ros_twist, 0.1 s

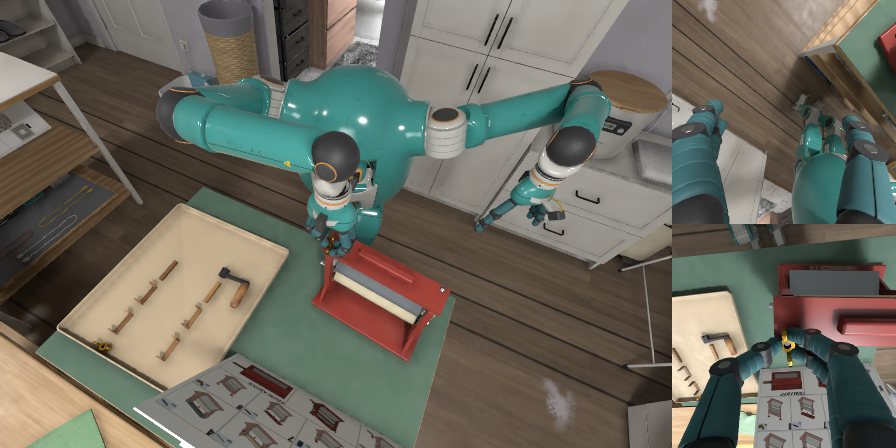R 438 21 236, 0 0 -100, 27 96 0, 4, tips 0 -10 144, 12 10 145, -12 13 146. L 240 420 182, 0 0 -100, 42 -91 0, 126, tips 0 75 145, 12 -74 147, -12 -74 147. Base. Camera 777 82 782, -58 -9 -81, -21 98 5

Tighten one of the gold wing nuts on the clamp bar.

right_twist: {linear: {x: -0.004, y: 0.002, z: 0.001}, angular: {x: 0.01, y: 0.01, z: -1.17}}
right_gripper: {position: 0.000}
right_thumb: {thumb_x: 0.000, thumb_y: 0.000, thumb_z: 0.000}
right_index: {index_x: 0.000, index_y: 0.000, index_z: 0.000}
right_middle: {middle_x: 0.000, middle_y: 0.000, middle_z: 0.000}
left_twist: {linear: {x: 0.000, y: 0.000, z: 0.000}, angular: {x: 0.00, y: 0.00, z: 0.00}}
left_gripper: {position: 0.126}
left_thumb: {thumb_x: 0.000, thumb_y: 0.000, thumb_z: 0.000}
left_index: {index_x: 0.000, index_y: 0.000, index_z: 0.000}
left_middle: {middle_x: 0.000, middle_y: 0.000, middle_z: 0.000}
cmd_vel: {linear: {x: 0.000, y: 0.000}, angular: {z: 0.00}}
